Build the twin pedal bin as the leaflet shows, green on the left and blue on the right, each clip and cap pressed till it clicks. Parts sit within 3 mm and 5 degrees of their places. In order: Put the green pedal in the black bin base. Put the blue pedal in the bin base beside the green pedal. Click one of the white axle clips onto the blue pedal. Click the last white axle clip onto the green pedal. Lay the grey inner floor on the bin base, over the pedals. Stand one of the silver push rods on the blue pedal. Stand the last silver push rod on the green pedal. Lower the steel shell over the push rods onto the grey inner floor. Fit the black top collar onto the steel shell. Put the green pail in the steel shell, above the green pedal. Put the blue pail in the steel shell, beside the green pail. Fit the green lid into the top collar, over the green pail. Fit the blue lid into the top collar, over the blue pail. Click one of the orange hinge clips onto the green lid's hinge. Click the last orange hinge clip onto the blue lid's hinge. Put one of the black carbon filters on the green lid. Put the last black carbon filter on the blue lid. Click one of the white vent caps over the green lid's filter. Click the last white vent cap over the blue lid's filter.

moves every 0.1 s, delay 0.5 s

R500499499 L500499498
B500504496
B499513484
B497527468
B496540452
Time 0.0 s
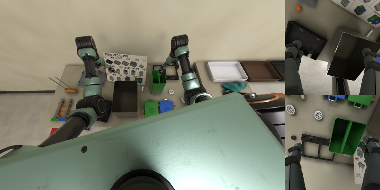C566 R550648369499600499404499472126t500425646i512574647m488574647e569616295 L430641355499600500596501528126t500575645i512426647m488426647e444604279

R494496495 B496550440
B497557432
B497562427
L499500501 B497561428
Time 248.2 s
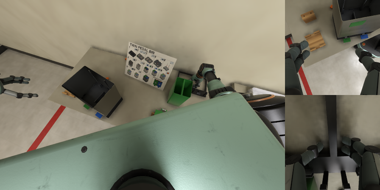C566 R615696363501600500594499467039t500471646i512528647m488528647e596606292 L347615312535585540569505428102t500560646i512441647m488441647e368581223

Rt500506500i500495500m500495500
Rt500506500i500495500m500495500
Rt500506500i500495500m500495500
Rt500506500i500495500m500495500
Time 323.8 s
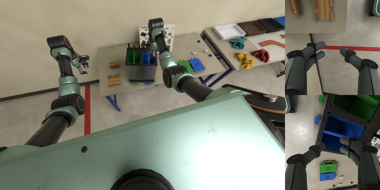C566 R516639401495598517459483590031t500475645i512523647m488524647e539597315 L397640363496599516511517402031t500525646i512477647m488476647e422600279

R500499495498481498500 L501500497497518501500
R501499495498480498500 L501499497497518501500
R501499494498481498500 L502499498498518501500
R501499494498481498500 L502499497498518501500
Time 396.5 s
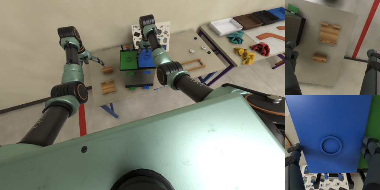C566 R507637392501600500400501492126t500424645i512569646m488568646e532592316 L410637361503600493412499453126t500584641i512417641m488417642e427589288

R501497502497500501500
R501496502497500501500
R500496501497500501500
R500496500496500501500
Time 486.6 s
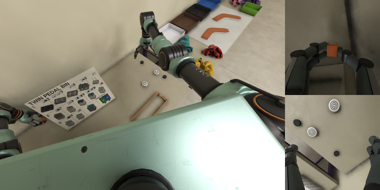C566 R506637394499599487400498492126t500416640i512582642m488583641e532577325 L317678280500600501452499588017t500517645i512483646m488483646e379598233

R502476499e500474501 L502477499e500478504
R502477498e500474502 L501477499e500478504
R502476498e499474501 L501475499e500478503
R502477497e500475501 L502476499e500478503
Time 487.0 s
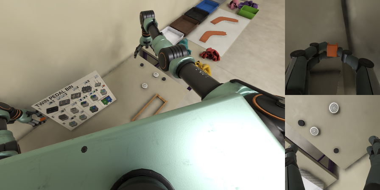C566 R506635394499599487400498492126t500416640i512582642m488583641e532578325 L317677280500600501452499588017t500517645i512483646m488483646e378598231

R502477498e499474501 L502476499e500478503
R502479498e499475501 L502478498e501479504
R502478498e499475501 L502478499e500479504
R502478498e499475501 L501477499e501478504
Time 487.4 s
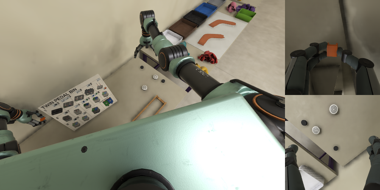C566 R506636394499599487400498492126t500416640i512582642m488583641e532577325 L317677280500600501452499588017t500517645i512483646m488483646e379598231

R502478498e499474501 L501477499e501478505
R502480498e499473502 L502479499e501478506
R502486498e499477502 L502486499e502482508
Re499486501 L502492499e501490507
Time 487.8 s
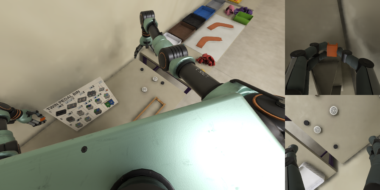C566 R506636394499599487400498492126t500416640i512582642m488583641e532577325 L317677280500600501452499588017t500517645i512483646m488483646e379598231

hold
hold
R501498498
hold
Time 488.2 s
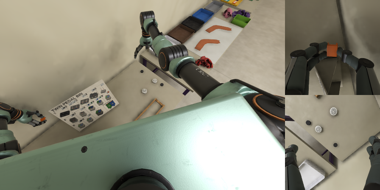C566 R506637394499599487400498492126t500416640i512582642m488583641e532576325 L317678280500600501452499588017t500517645i512483646m488483646e379597232

Rt500505503i500497502m500499501
R503499497t500513505i500489505m500490505 L503493499500502500500
R505500497t500513504i500488504m500489505 L506486499500506500500
R507501497i500489503m500489504 L508475498500511500500
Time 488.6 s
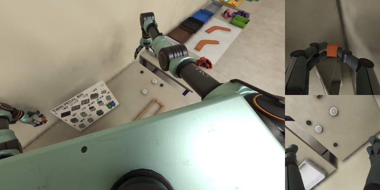C566 R507638394499599487400498492126t500416640i512582642m488583641e532576325 L317679280500600501452499588017t500517645i512483646m488483646e379597233

R508502496501500500500t500502501i500489501m500491502 L511467496499514500500
R509503496i500487501m500486501 L513463496499517500500
R510505497501501500500t500502500i500488500m500488500 L515463497499519500500
R510505498t500508500i500488500m500489500 L514469498500519500500
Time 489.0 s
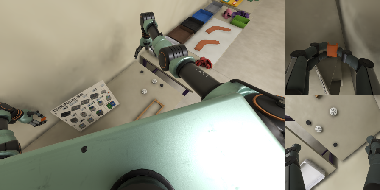C566 R507638394499599487400498492126t500424644i512576645m488578644e532576325 L318677280500600501454499589017t500517645i512483646m488483646e379597232

R510506497t500511500i500489500m500489500 L513475499500519500500
R510505498501500500500t500510500i500488500m500488500 L513480500500519499500
R510505497t500509500i500488500m500489500 L512483500500519499500
R510504497t500509500i500488500m500489500 L512485500500519499500
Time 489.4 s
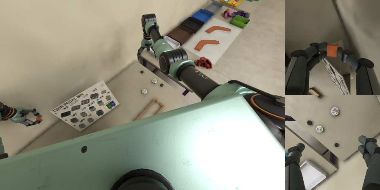C566 R510639394499599488400498492113t500430646i512559647m488561647e534581324 L322663280499600500477500597017t500517645i512483646m488483646e375593219

R510504496t500509500i500489500m500488500 L511486500500519500500
R510504497501501500500t500509500i500495500m500490500 L512488501500519500500
R509505497t500510500i500496500m500495500 L511489501500519500500
R510505498t500510500m500497500 L512490501500519500500m500515494
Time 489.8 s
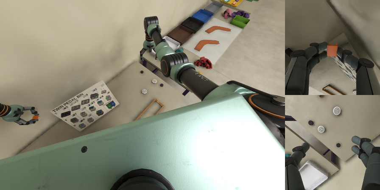C566 R513642393499599489400499493087t500442646i512545647m488547647e536585322 L327654280499600500505500600017t500517645i512483646m488483646e373588213

R510505498501500501500t500510500 L511490502500519500500
R510505498t500500499i500498500m500498500 L511491502500519500500
R510505497501500500500t500505499i500494499m500494499 L511491502500519499500
R510504497t500501500i500499500m500499500 L511492501500519500500
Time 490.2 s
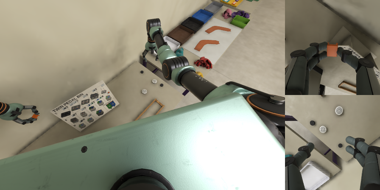C566 R516644393500599490400499493067t500452646i512536647m488536647e538588321 L331650281499600500529500596017t500517645i512483646m488483646e371586211

R509504497501501500500t500508499i500496499m500496499 L510493500500519500500
R509504498t500503500i500503500m500502500 L509493500500519500500
R510505498 L509493501500519500500
R510505498 L510494502500519500500
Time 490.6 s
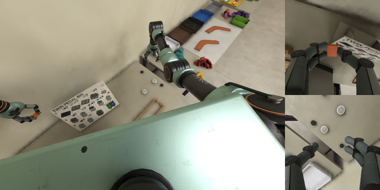C566 R520647392499600491400498493056t500460645i512533647m488533647e541592319 L336647282500600500557500582017t500517645i512483646m488483646e370583210

R509505498501500500500 L510494502500519500500
R508505498 L509495502500519500500
R508505498 L508495502500519500500
R508504498501501500500 L508495502500519500500
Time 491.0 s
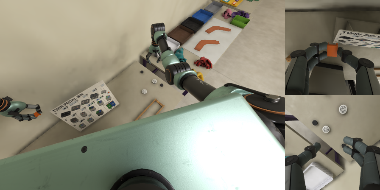C566 R523649392499600492400498494049t500466645i512532646m488532646e542594318 L339645283499600500575501566017t500517645i512483646m488483646e370582209

R509505497 L507496502500519500500
R510505497 L507497502500519500500
R510504498501500500500 L506497501500518500500
R507502498 L505498500500513500500
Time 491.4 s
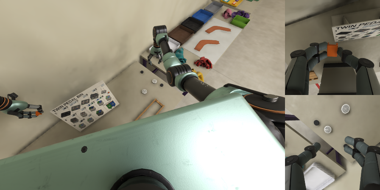C566 R526651391499600492400499494051t500465645i512534646m488533646e545596317 L342643285499600500592501540017t500517645i512483646m488483646e370582209

R504501498
hold
hold
hold
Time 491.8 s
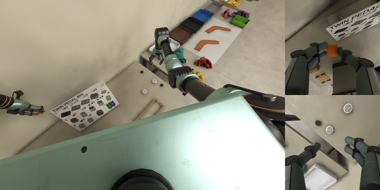C566 R529654391499600493400499495051t500465645i512534646m488533646e546598316 L344642286499600500598501517017t500517645i512483646m488483646e370583210

hold
R502499500
R502499501
hold
L501498499
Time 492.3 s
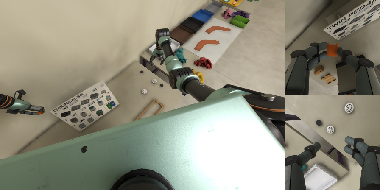C566 R530654391499600494400499495051t500465645i512534646m488533646e547599315 L345642286499600500600501509017t500517645i512483646m488483646e371584210

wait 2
R505502498 L504498499500508500500
R508504497 L506498500500515500500
R510505497 L507497501500519500500
R510505498501501500500 L506497501501519500500
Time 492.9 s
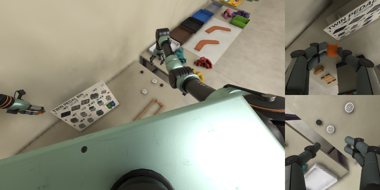C566 R530654391499600494400499495051t500465645i512534646m488533646e547599316 L345642286499600500600501509017t500517645i512483646m488483646e371584210

R510505498 L506497501501520500500
R509505498 L506498501500519500500
R509505498501500500500 L505498502500519500500
R509506497 L505497502500519500500
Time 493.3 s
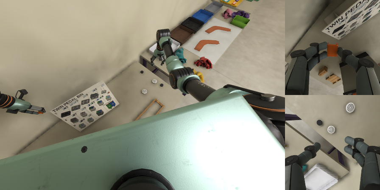C566 R533656391499600494400499495051t500465645i512534646m488533646e549600315 L346642287500600500600500492017t500517645i512483646m488483646e371585210

R509505497 L504497501500519501500
R509504498501501501500 L505498501500519501500
R509505498 L505498501500519500500
R510505498501500500500 L505498501500519500500
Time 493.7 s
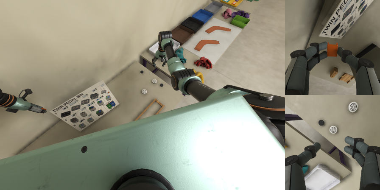C566 R536658391499600495400499496051t500465645i512534646m488533646e550601314 L348641288500600501595500468017t500517645i512483646m488483646e371585210

R510505498 L504498500500519500500
R510505498501500500500 L504498500500519500500
R510505498501501500500 L504498500500519500500
R510505498 L504498501500519500500
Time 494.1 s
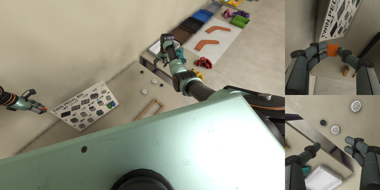C566 R539661390499600496400499497051t500465645i512534646m488533646e553603313 L350641289500600501580501440017t500517645i512483646m488483646e372587212

R509505497 L504498501500519500500
R509505497 L504498501500519500500
R509505498501500500500 L504498500500519500500
R510505498 L503498500500519500500
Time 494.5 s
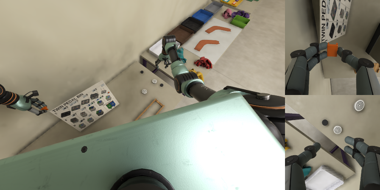C566 R543663390499600497400499497051t500465645i512534646m488533646e555604312 L351641289500600501564500423017t500517645i512483646m488483646e372588212

R510505497501501500500 L503498500500519500500
R509505497 L503498500500519500500
R509505498 L503499499500519500500
R509504499501500500500 L503499499500519500500
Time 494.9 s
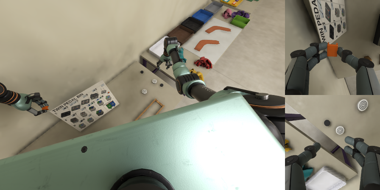C566 R546666389499600498400499497051t500465645i512534646m488533646e558605310 L352640290500600500538500407017t500517645i512483646m488483646e373589213

R508504498 L503499499500517500500t500485495
R506504497 L503498499500513500500
R505502498 L502498499500509500500
R504501498 L502498499500506500500
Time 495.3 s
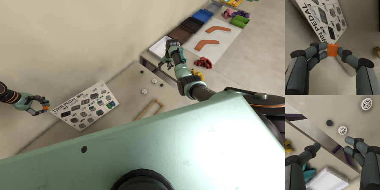C566 R549668389499600499400499498051t500465645i512534646m488533646e560606309 L353640290500600500514500401017t500517645i512483646m488483646e373590214

hold
L501499499501501500500
hold
hold
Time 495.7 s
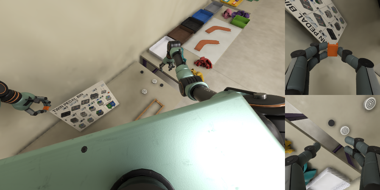C566 R552670388499600499400499498051t500465645i512534646m488533646e561607309 L354640290501600500492500400017t500517646i512483646m488484646e373590214

hold
hold
L501499498
hold
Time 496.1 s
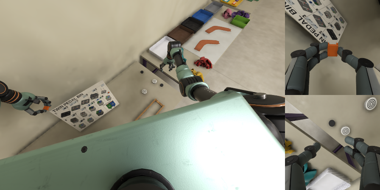C566 R553670388499600499400499498051t500465645i512534646m488533646e562607308 L354640291501600501488501401017t500518646i512483646m488484646e373590214

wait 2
B500498503
B500491511
B501480523
R503500500501500501500 L503498499 B502469536
R505501500 Lt500484493m500513495 B502459548
